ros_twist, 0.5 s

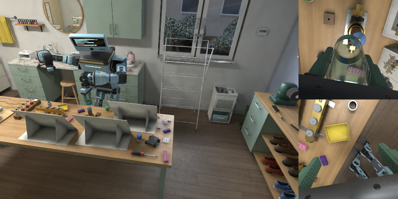R 407 -288 323, 0 -1 -100, -71 -70 0, 110. L 507 122 223, 0 0 -100, 100 1 0, 57. Base. Camera 1709 948 1057, -84 -19 -52, -24 97 3

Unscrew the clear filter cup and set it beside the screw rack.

right_twist: {linear: {x: 0.000, y: 0.000, z: 0.000}, angular: {x: 0.00, y: 0.00, z: 0.00}}
right_gripper: {position: 0.110}
left_twist: {linear: {x: -0.055, y: -0.032, z: -0.026}, angular: {x: 0.00, y: 0.01, z: -0.63}}
left_gripper: {position: 0.047}
cmd_vel: {linear: {x: 0.000, y: 0.000}, angular: {z: 0.000}}
